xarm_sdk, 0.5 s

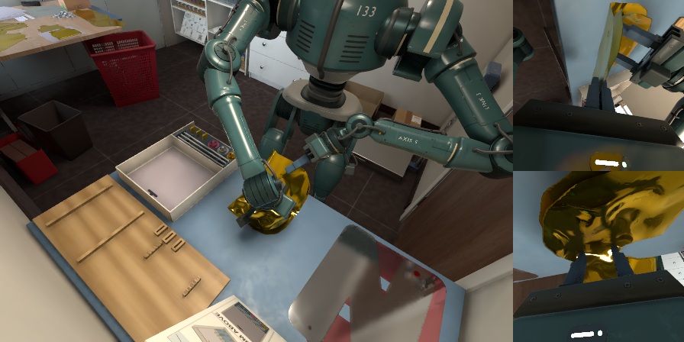R 409 36 797, -54 10 -84, -18 -98 0, 45. L 335 29 867, 41 -57 -71, 80 -14 58, 2. Base. Camera 820 120 1371, -63 -25 -74, -45 89 8
right.set_servo_cartesian([408.6, 36.3, 796.5, 179.9, 33.4, -10.3])
right.set_gripper_position(350)
left.set_servo_cartesian([334.8, 29.4, 866.7, 140.4, 23.6, 61.5])
left.set_gripper_position(14)
base.move(0.0, 0.0, 0.0)

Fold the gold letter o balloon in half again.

right.set_servo_cartesian([408.4, 36.3, 792.5, 179.7, 33.1, -10.5])
left.set_servo_cartesian([371.1, 23.2, 887.1, 159.5, 27.8, 69.8])
left.set_gripper_position(22)
